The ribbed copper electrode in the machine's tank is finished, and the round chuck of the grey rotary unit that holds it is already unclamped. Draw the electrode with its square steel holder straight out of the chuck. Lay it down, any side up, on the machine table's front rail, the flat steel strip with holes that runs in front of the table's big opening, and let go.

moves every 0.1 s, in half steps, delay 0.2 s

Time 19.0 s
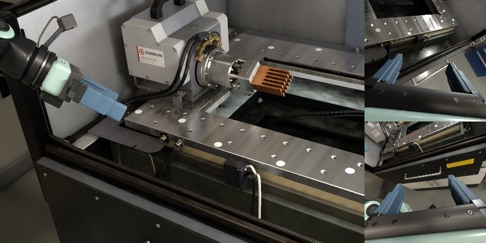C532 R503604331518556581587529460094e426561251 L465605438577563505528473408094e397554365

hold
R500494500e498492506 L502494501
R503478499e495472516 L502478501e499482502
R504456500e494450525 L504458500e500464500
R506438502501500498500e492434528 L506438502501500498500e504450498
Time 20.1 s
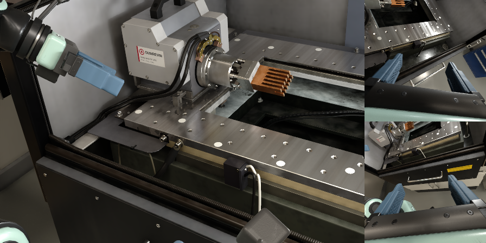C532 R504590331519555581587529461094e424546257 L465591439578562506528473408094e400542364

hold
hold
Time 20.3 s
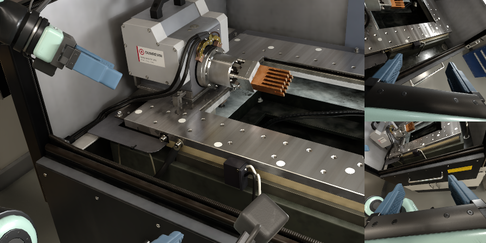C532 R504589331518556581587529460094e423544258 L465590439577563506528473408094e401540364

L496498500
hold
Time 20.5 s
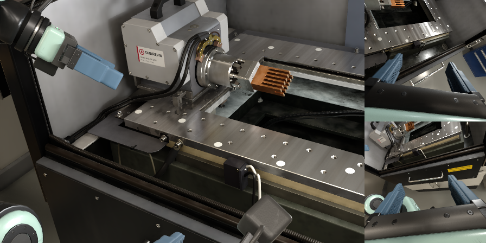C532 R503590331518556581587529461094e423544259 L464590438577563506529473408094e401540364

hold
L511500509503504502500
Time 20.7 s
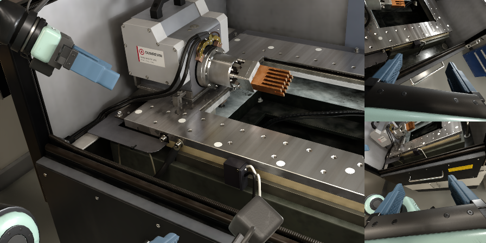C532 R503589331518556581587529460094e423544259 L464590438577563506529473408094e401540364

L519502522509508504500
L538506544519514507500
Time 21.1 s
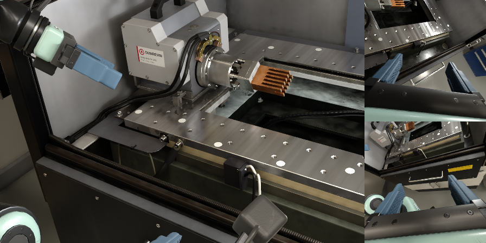C532 R503590331518556581587529461094e423544259 L466590440577564505527476407094e401540367

L579514589538528515500
L580516590540530516500
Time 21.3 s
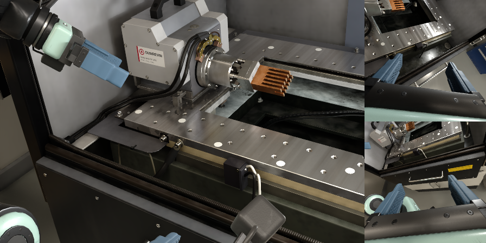C532 R503589331518556581587529461094e423544259 L470591445575566506523483404094e404539373

L580516590540530516500
L581518588537530517500
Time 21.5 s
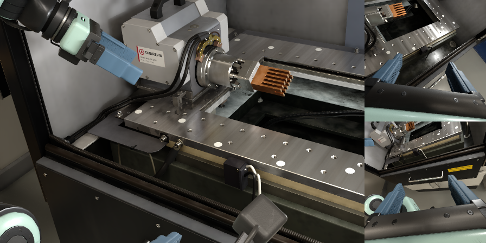C532 R503589331518556581587529461094e423544259 L476592452573568507516493401094e407538381

L581520588537530517500
L583522589537532517500
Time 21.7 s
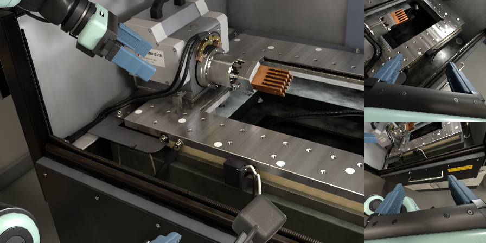C532 R503589331518556581587529461094e423544259 L482593458571570508508504400094e412538388

L581526588537532517500
L581528588537534517500
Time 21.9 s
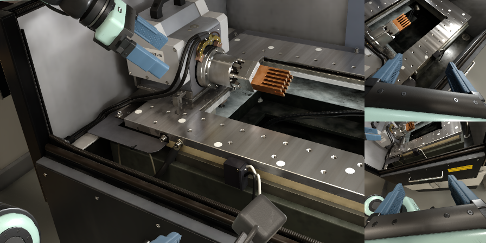C532 R503589331518556581587529460094e423544259 L490595467568573510497516401094e417539395

L581530585534534517500
L582534583534534517500
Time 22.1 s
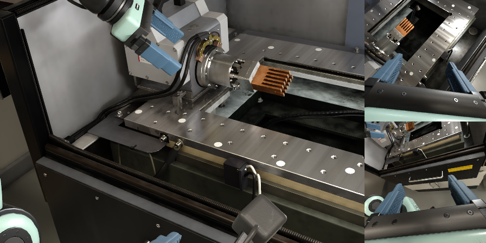C532 R503589331518556581587529460094e423544259 L496597473565575511487525404094e422541402

L583538582533534519500
L581544581533534519500
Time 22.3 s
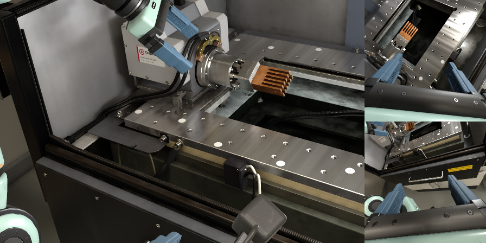C532 R503589331518556581587529460094e423544259 L502600480562577511477532408094e428544409

L581548578531534518500
L573554571530532517500
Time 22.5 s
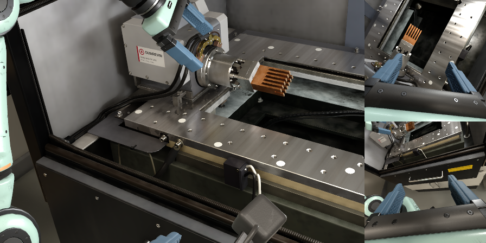C532 R503589331518556581587529460094e423544259 L508603486560579512467538413094e434547415

L565556558525528513500
L553552543520520510500
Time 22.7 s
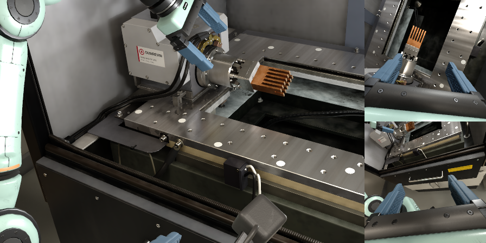C532 R503589331518556581587529460094e423544259 L514606491557581513458543420094e441552420

L540544530
L526532519
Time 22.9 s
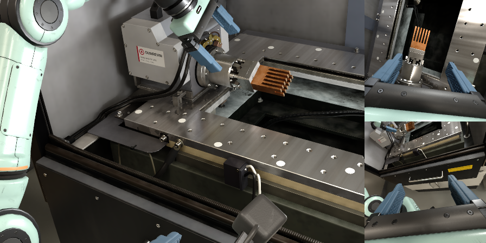C532 R503589331518556581587529460094e423544259 L518611495555582514451546426094e445556424

L515520510502502501500
hold
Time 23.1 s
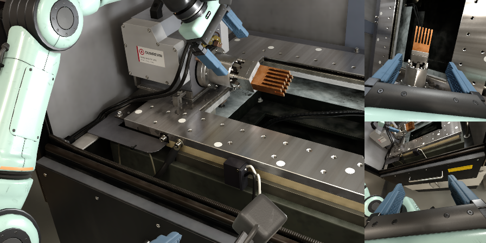C532 R503589331518556581587529460094e423544259 L521614497555582515449547428094e448559426

hold
hold
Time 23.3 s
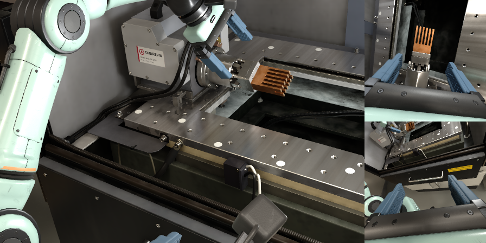C532 R503589331518556581587529460094e423544259 L522615498554582515449547428094e449560427

hold
L518530516503500499486
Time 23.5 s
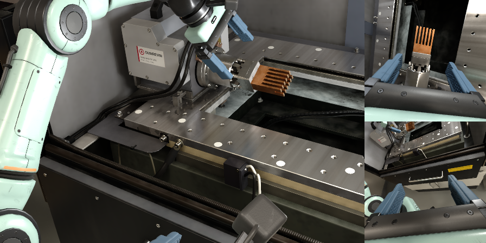C532 R503589331518556581587529461094e423544259 L522615498554583515449547428094e449560427

L537562531
L551590542503498499500
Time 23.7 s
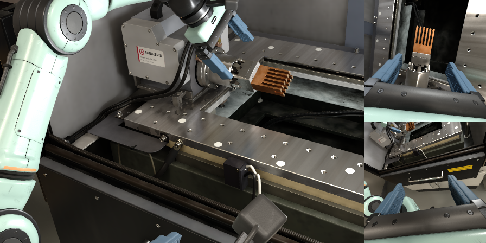C532 R503589331518556581587529461094e423544259 L523616499555582515449547428080e449560427

L555596545503498499500
L543584537
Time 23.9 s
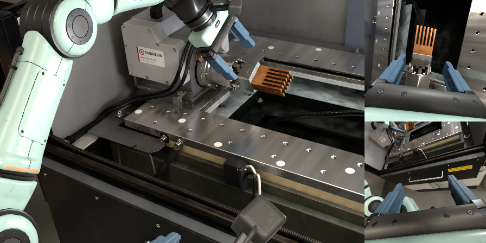C532 R503589331518556581587529461094e423544259 L525621501555582516449548428080e452565430

L532564528
L520542517
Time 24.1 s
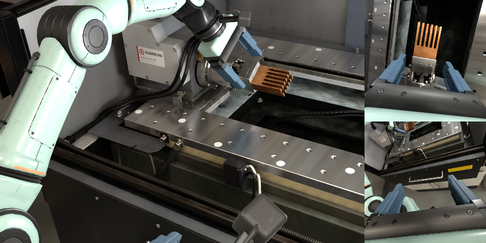C532 R503589331518556581587529461094e423544259 L529629504554582516449548428080e456570433

L512526510
hold
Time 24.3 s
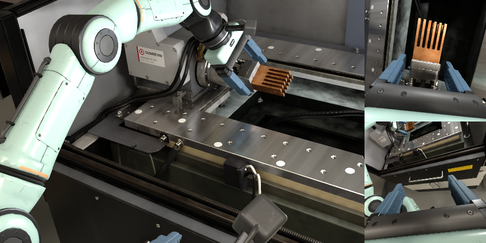C532 R503589331518556581587529461094e423544259 L532633506555582517449548428080e458574435

hold
hold
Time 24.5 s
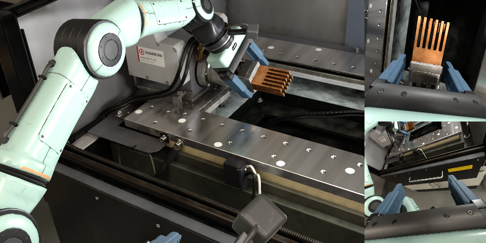C532 R503589331518556581587529460094e423544259 L532634507555582517450548428080e458575435

L500500500500500500460
L500500500500500500460
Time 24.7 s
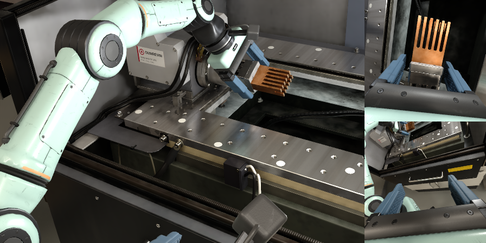C532 R503589331518556581587529461094e423544259 L532634507555582517450548428080e459575435

L500500500500500500460
L500500500500500500490
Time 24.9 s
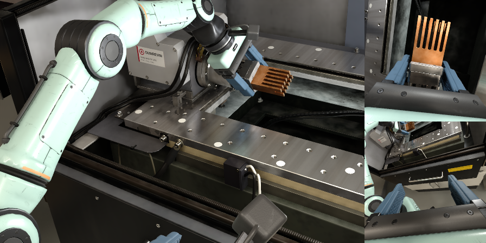C532 R503589331518556581587529461094e423544259 L532634507555582517450548428058e459575435

L500500500500500500490
L500500500500500500490
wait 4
L522498484
L545494467
L569494452
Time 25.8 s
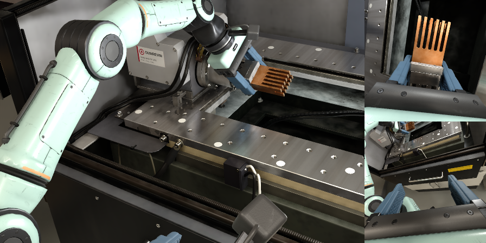C532 R503589331518556581587529460094e423544259 L532634507554582517450548428058e459575435

L592492435
L599492431
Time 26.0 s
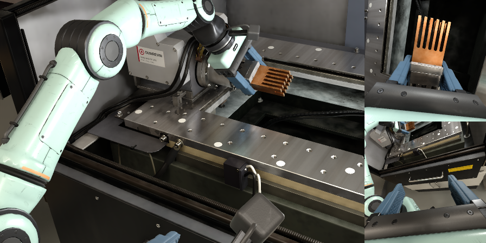C532 R503589332518556581587529460094e423544259 L533634506554582518450548428058e460575434

L561486456
L531482477
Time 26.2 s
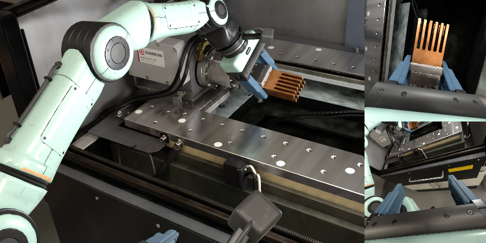C532 R504589331518556581587529460094e423544259 L544635498554583517449547428058e464576432

hold
hold
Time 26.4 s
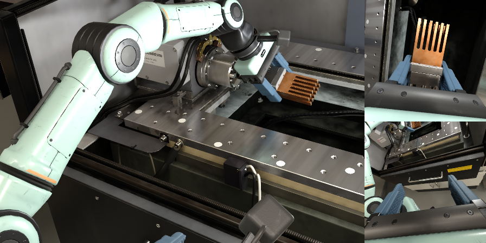C532 R503589331518556581587529461094e423544259 L546635497554583517449548428058e466576431

hold
hold
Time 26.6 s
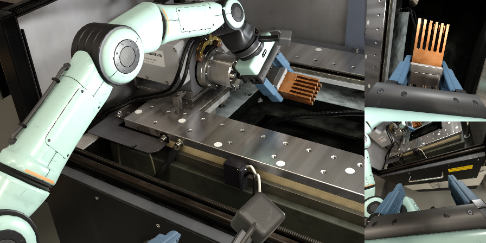C532 R504589331518556581587529460094e423544259 L547635497554582517449548428058e466576431

hold
L484484480493500503500
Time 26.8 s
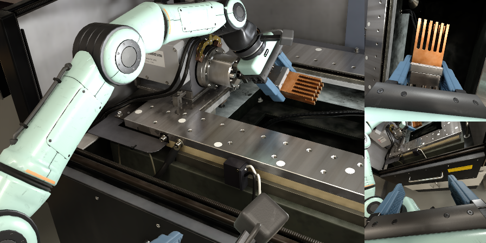C532 R504589331518556581587529460094e423544259 L547634496554582517449548428058e466576431

L471478456484500506500
L457472423472502513500
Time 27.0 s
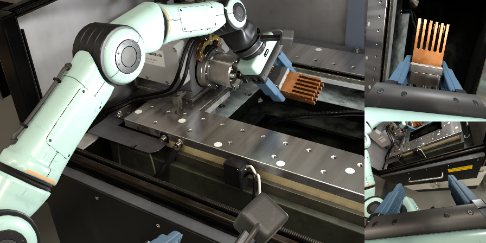C532 R504589331518556581587529460094e423544259 L546634496554583516449547428058e466575430

L443474399465502518500
L433474386460502522500
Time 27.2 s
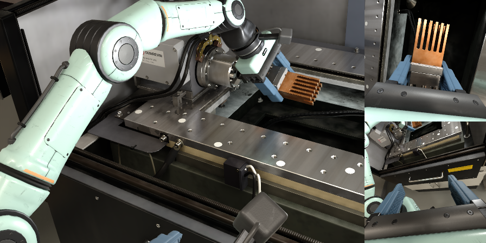C532 R504589331518556581587529460094e423544259 L544633492552585512448542426058e465572429

L429484378458500525500
L429502378457500527500
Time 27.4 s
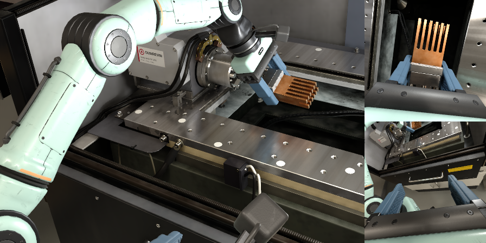C532 R504589331518556581587529461094e423544259 L539631482546589501445529422058e462568427

L434522381458500528500
L444540402466500523500
